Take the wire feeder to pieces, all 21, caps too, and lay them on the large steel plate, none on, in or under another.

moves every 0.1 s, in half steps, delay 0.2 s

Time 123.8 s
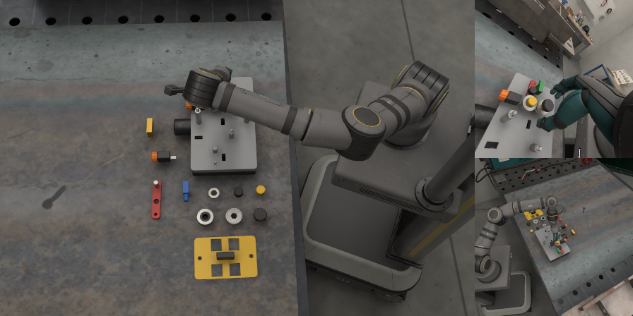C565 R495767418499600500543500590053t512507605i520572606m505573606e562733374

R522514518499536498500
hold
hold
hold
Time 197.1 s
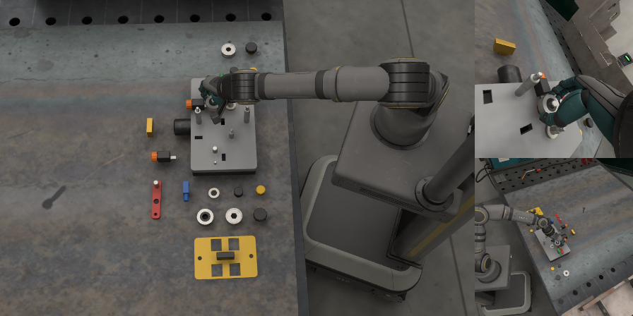C565 R491785423500600500440500580032t513517604i520561605m505561605e579707385

R497456512500498500500
R498458528500494500500
R491476560500488500500
R488500590500484500500
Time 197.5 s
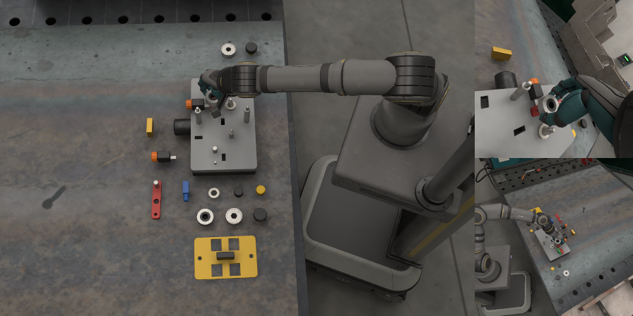C565 R490778423500600500440500580032t513516604i520561605m505561605e581705387

R483522612500480500500
R484532619500476500500
R484540619500476500500
R484544614500478500500
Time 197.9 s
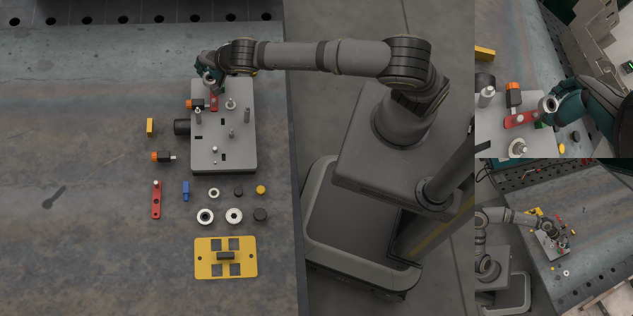C565 R488777437500600500432500574032t513516604i520561605m505561605e578703396

R484546605500480500500
R488548595499482503500
R489546579499484503500
R493546563499488503500
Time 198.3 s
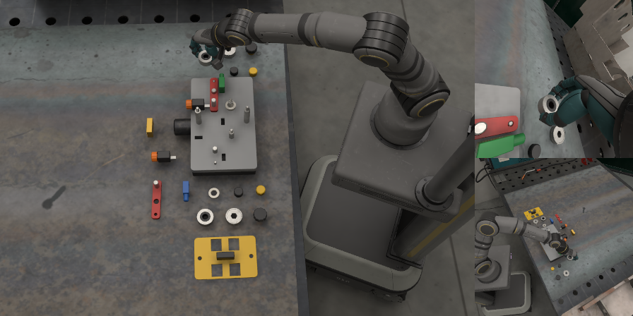C565 R485785458501600500423501563032t513516604i520561605m505561605e569705409

R493544541500492500500
R496542524500494500500
R498534510
R500524504
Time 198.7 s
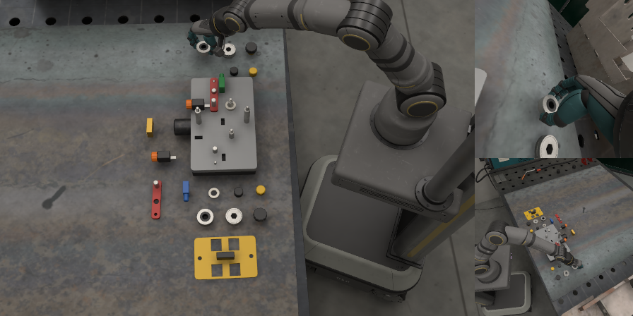C565 R483793470501600500418501557032t513516604i520561605m505561605e565709421

R501514502
hold
hold
R502502499t501514497i499493499m500493498
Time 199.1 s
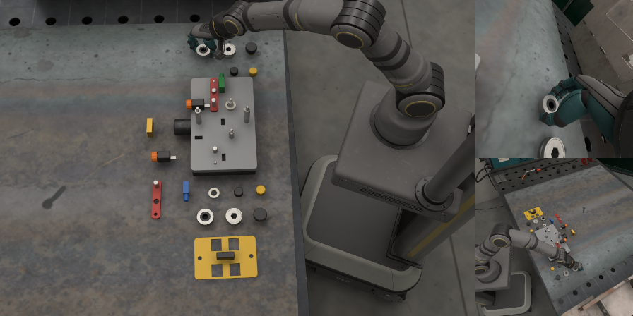C565 R483799471500600500417500556032t513516604i520561605m505561605e563711423

Rt500505499i500498499m500497499
Rt500499500i500501500m500501500
R500500500t500499500i500501500m500501500
Rt500498500i500502500m500502500
R501496502t500498500i500502500m500502500
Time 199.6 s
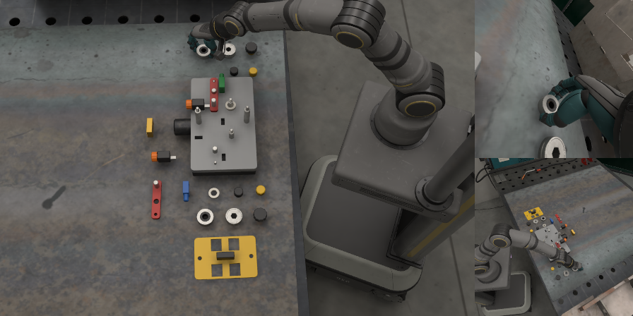C565 R483799471500600500417500556034t513515604i521562605m505562605e563711423

R501484502t500494500i500506500m500507500
R502468499t500495500
R505450487500494500500
R509438473500486500500t500499500m500501500
R517434452500474500500
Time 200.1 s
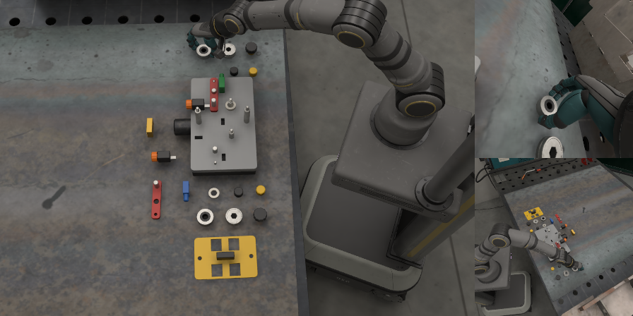C565 R483796471500600500417500556044t512510604i521567605m505568606e564710423

R524436435500466500500i499501500
R528442424498460501500
R529446422498458501500
R527454423500458500500
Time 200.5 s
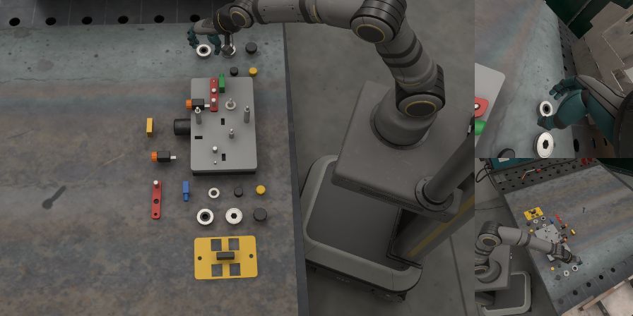C565 R486785463500600500410500544047t512509604i520569605m505569606e573703422

R527460423499460498500
R525470428499462498500
R524478435497466499500
R520494448497472499500
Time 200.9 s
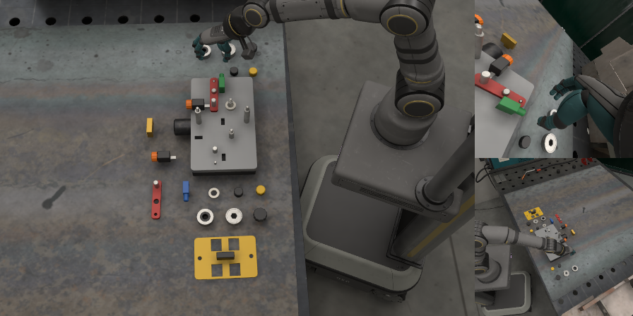C565 R491776449500600500402499519047t512509604i520569605m505569606e584697421

R514506460500480500500
R507510477500488500500
hold
hold
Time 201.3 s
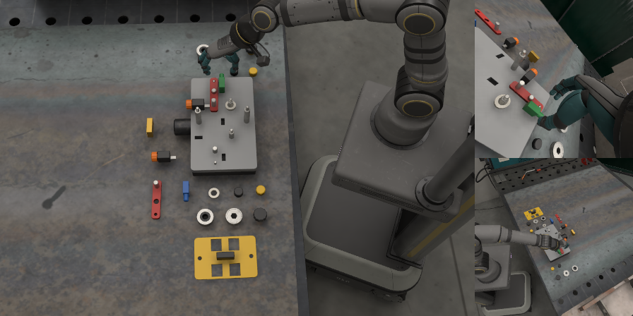C565 R495774438500600500400500501047t512509604i520569605m505569606e589696420

hold
hold
R501512502t500506500i500494500m500494500
R501526502t500512500i500489500m500489500
R501534502t500504500i500498500m500498499
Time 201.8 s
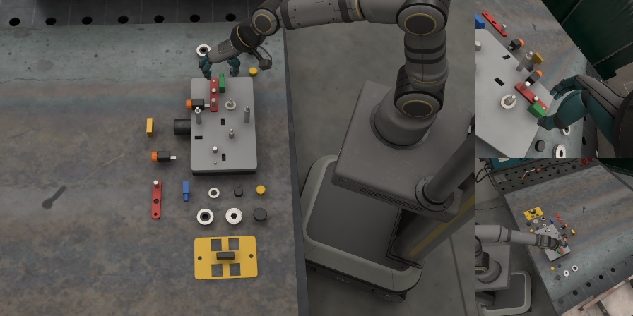C565 R495775437500600500400500498047t512509604i520569605m505569606e589696419

R501534502t501510499i500496500m500496499
R501530502t500501500i500497500m500496500
R498522501t500503500m500496500
R498512501t500499500i500499500m500501500
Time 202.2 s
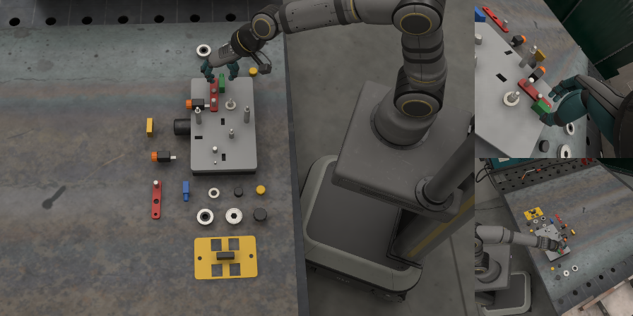C565 R495780437500600500400500498033t513517604i520563605m505563605e587696420

Rt501508499i500497500m500497499
Rt500501500i500498500m500498500
Rt500504500m500497500
Rt500510498i500494499m500494499
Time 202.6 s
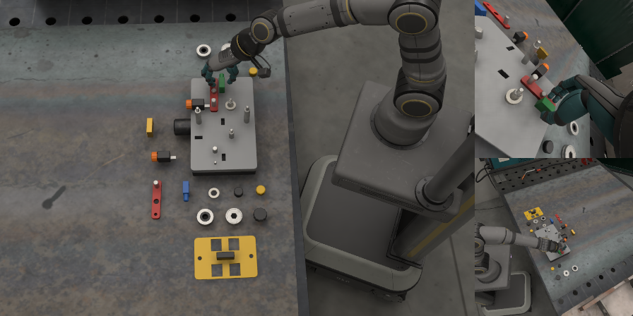C565 R495783437500600500400500498027t513520604i520559605m505560605e586697421

Rt500501500i500498500m500498500
Rt500502500i500496500m500496500
Rt500500501i500497500m500497501
Ri500496500m500496501
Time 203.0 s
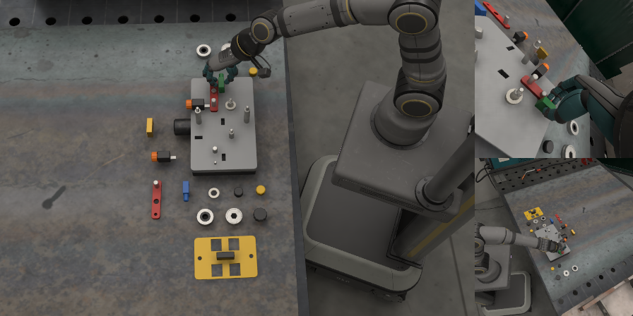C565 R495783437500600500400500498014t513528603i520554605m505554604e586697421

Rt500502500i500496500m500496500
Rt500499500i500496500m500495500
Rt499500500i500501500m500499500
R501500502t500507498i500498499m500497498
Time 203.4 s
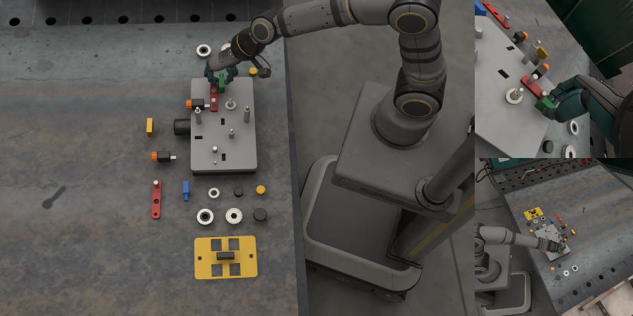C565 R495783437500600500400500498012t513527604i520551605m505551606e586697421

Rt501515495i499496498m500495497
Rt502518493i499492497m500493496
R501498502t502516495
R500488500m499492497
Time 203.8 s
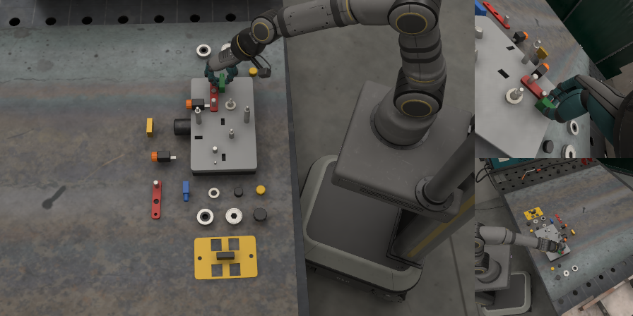C565 R495783437500600500400500498010t513527604i520551605m505550605e586697421

R501478502
R499464503
R494460505
R472466520
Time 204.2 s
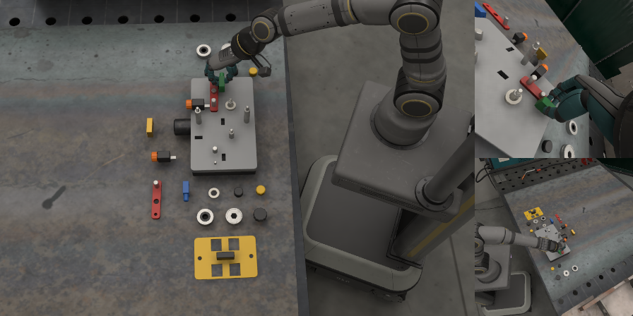C565 R495782437500600500400500499009t513529604i520550605m505550605e587696421

R448480540
R428500559
R420516565
R424530559
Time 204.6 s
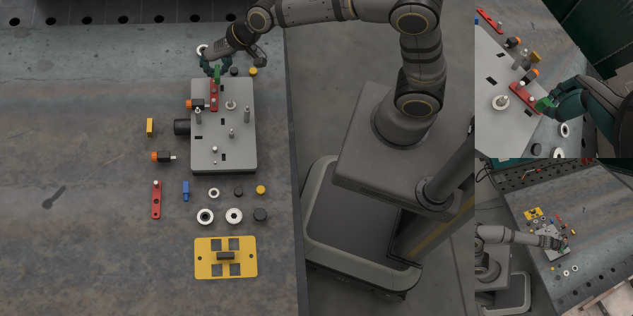C565 R491776440500600500400500498009t513528604i520550605m505550605e585697421

R434538552e429550527
R450546539e442544523
R463548529
R479548517
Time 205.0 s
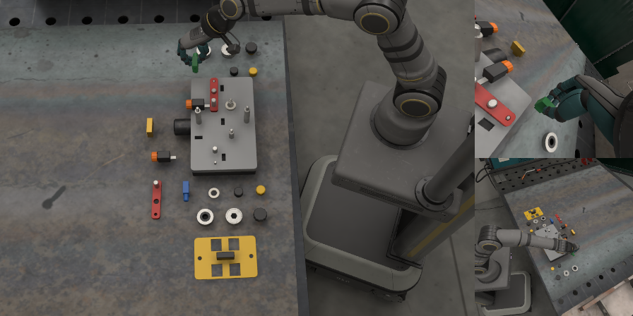C565 R477780451501600500400501498009t513528604i520550605m505550605e571705427

R491542509
R499532503
R500524500
hold
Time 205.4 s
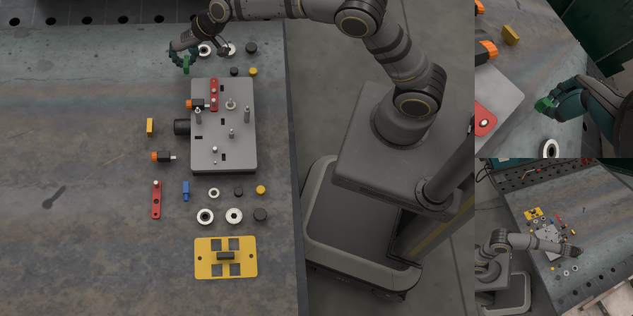C565 R472789455500600500400500498009t513528604i520550605m505550605e565711430

hold
hold
hold
R501500502t501508498i499496499m500496499
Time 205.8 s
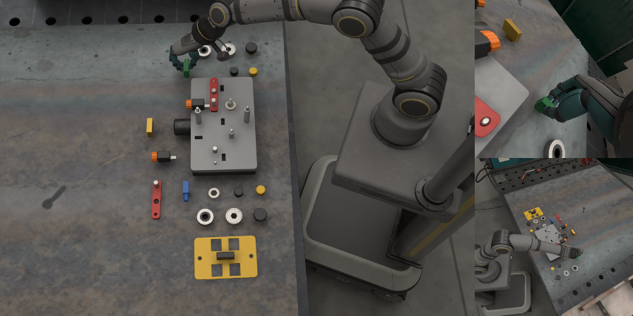C565 R472792455500600500400500498009t513528604i520550605m505550605e564712431

R501502502t500501500i500499500m500499500
Rt500499500i500501500m500501500
R500500500t500499500i500502500m500502500
Rt500498500i500503500m500503500
R500496500t500498500i500503500m500503500
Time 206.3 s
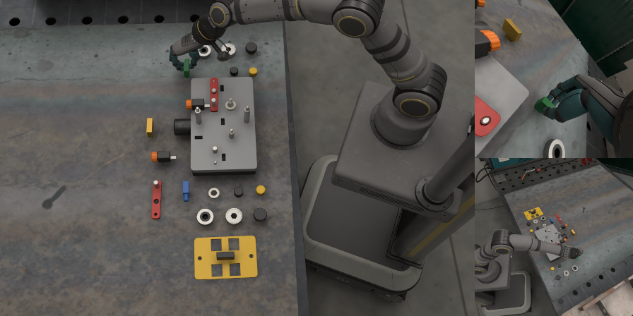C565 R472792455500600500400500498012t513527604i520551605m505551606e564712431

R501484502t500492500i500508500m500509500
R503468501
R507448492
R515436480
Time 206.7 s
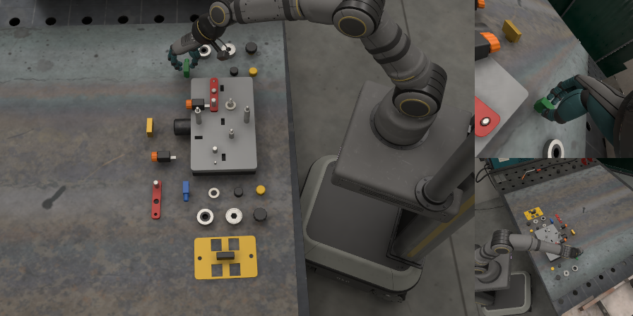C565 R472791455500600500400500498021t513522605i520557605m505557606e564711431

R532438456
R548450437
R557464424
R557478424
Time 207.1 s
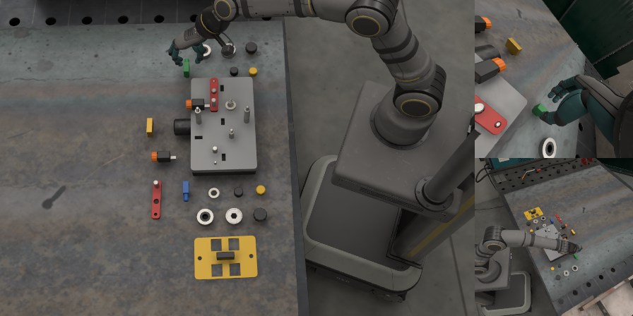C565 R476780449500600500400500498029t513518604i520560605m505561606e569706427

R552490433
R545500441
R534510455
R525518468
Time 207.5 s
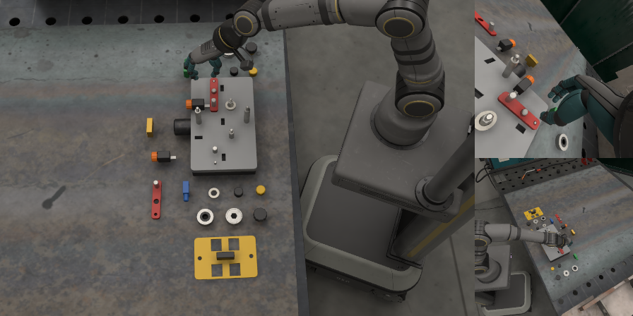C565 R486776436499600500400499499029t513518604i520560605m505561606e581699420

R515516484
R505508493
hold
hold
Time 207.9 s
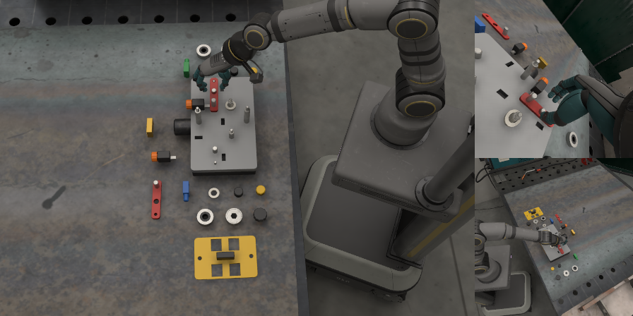C565 R491779431500600500400500498029t513518604i520560605m505561606e585697418

hold
R499512503
R499526503
R501536502499498498500
R501536502
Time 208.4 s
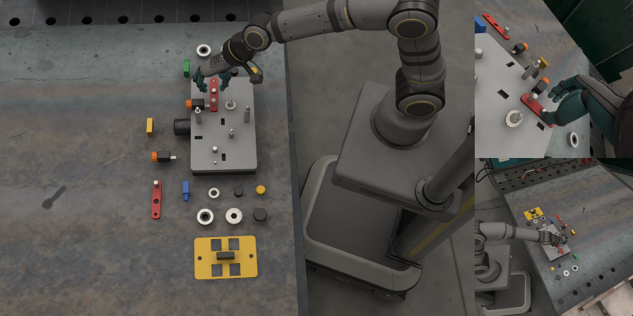C565 R490780430500600500400500498029t513518604i520560605m505561606e585697418

R501530502
R500522500
R501514502
hold
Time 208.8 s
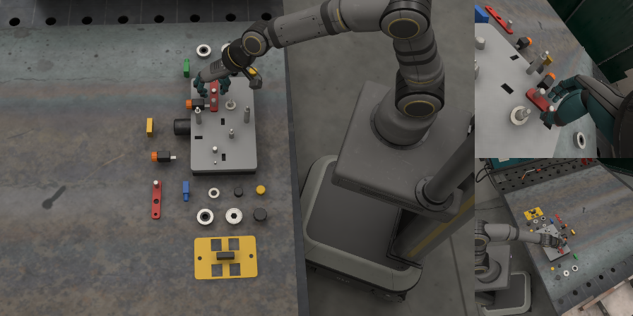C565 R490786430501600500400501497029t513518604i520560605m505561606e582698420

hold
hold
Rt500505500i500496500m500495500
hold
Rt500505500i500496500m500495500
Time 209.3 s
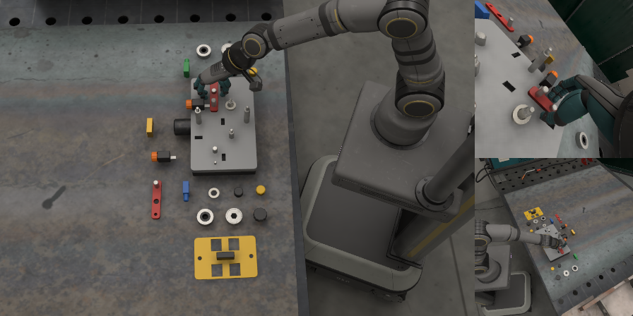C565 R490788430500600500400500497029t513518604i520560605m505561605e581699420

Rt500505500i500496500m500495500
Ri500496500m500495500
Rt500504500i500496500m500495500
Rt500501500i499500500m500499500
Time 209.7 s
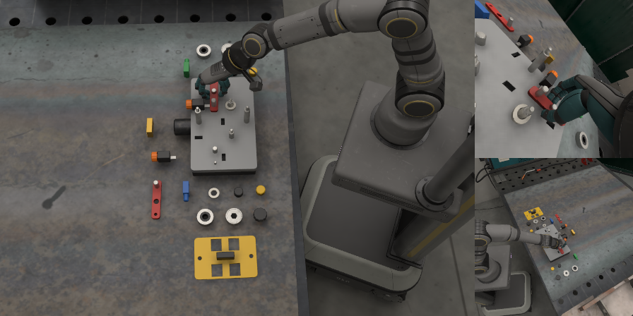C565 R491788431500600500400500498020t513523605i520556605m505556605e581699420

R500502500t500508498i499498499m500497498
Rt501515495i499494498m499494497
Rt502520493i499491497m499491496
R500494500
R500484500
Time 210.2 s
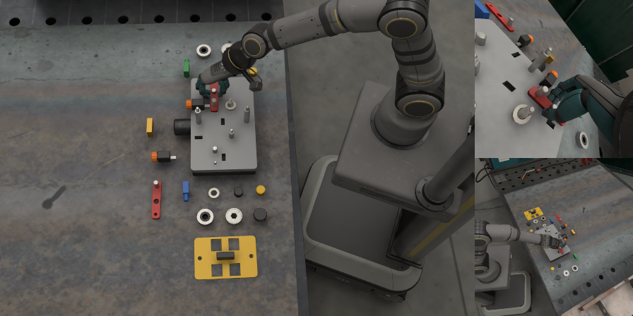C565 R491788430501600500400501498015t513526604i520554605m505554605e581699420

R498470501t501517494m500490496
R499458503
R485458511
R463464529
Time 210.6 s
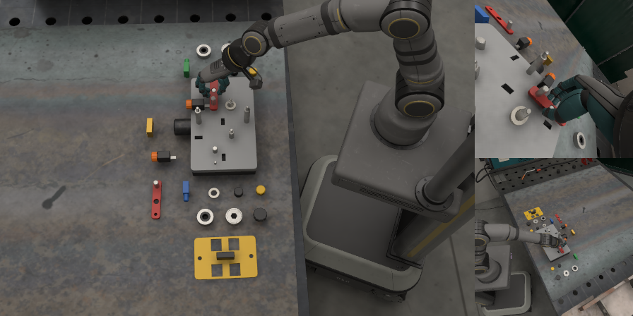C565 R490784430501600500400501498015t513526604i520554605m505553605e582698419

R435482549
R414500566
R404518573
R402530573
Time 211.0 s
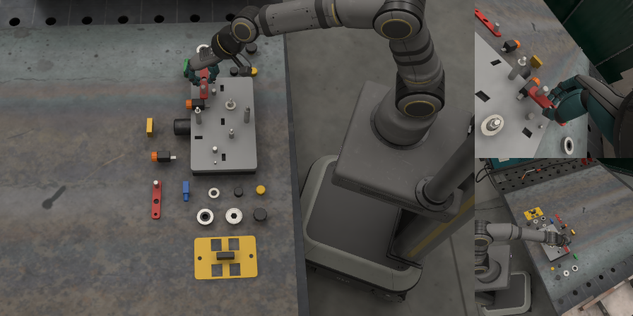C565 R483779436501600500400501497015t513526604i520554605m505553605e579699420

R409540570
R417544564
R430548553
R443550543
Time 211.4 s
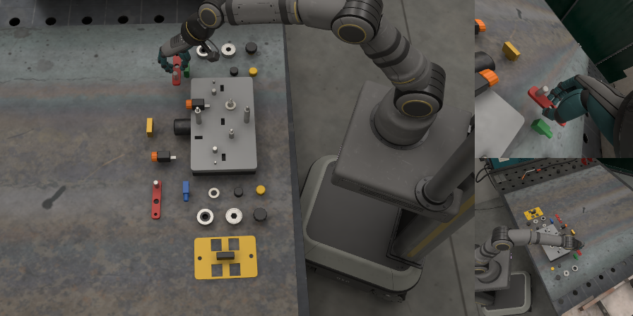C565 R465785449502600499400502497015t513526604i520554605m505553605e563711427

R461552530
R478550519
R489542510
R495530504
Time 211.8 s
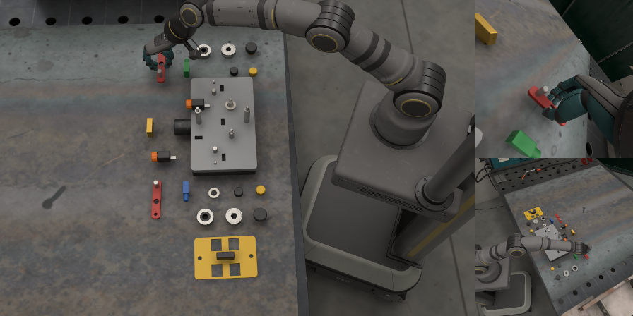C565 R456794456501600499400501497015t513526604i520554605m505553605e553726432

R498520501
hold
hold
R502504499t501513496i499493499m500493498
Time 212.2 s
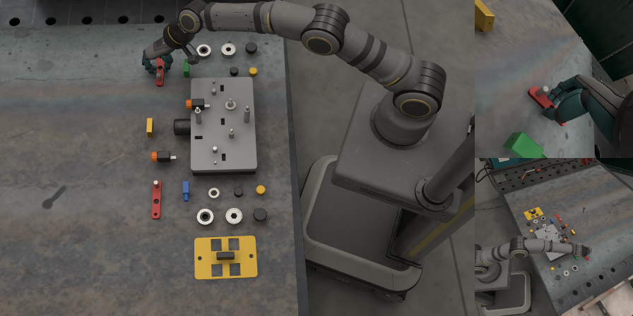C565 R455799457501600500400501497015t513526604i520554605m505553605e551730434

Rt500504499i500498499m500498499
Rt500499500i500501500m500501500
Rt500499500m500501500
R500502500t500498500i500502500m500502500
R500498500t500497500i500502500m500502500
R501484502t500493500i500506500m500506500
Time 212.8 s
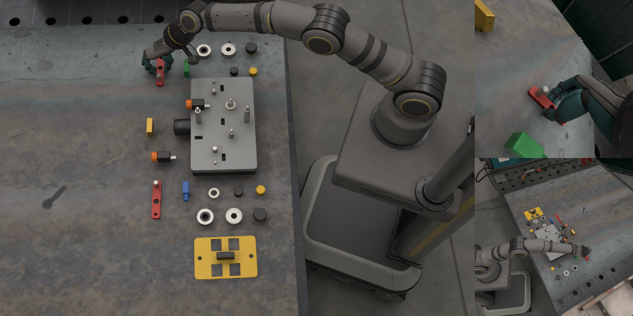C565 R455799457500600500400500498018t513525604i520555605m506555605e551730434

R503466501t500490500i500507500m500509500
R507442497t500493500i500505500m500506500
R518426487t500497500e522452476
R544426468
R574436447
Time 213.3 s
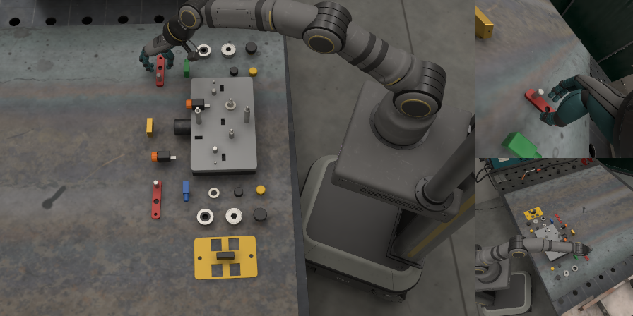C565 R455794456501600500400500498033t513516604i520562605m506563605e552728433

R594452433
R602462427
R603470424
R602476425
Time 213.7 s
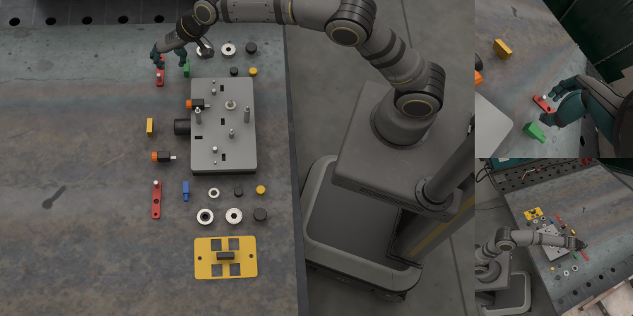C565 R466782448500600500400500498034t513516604i520562605m506563605e562712426

R598482431
R590488437
R579494442
R567500450499500498500
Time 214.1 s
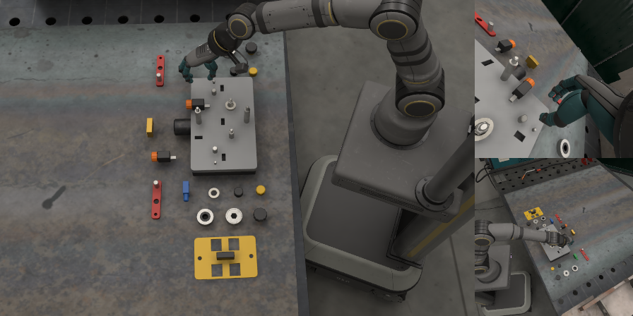C565 R485778435500600500400500498034t513516604i520562605m506563605e580699420

R554510461
R540516472
R524514484
hold
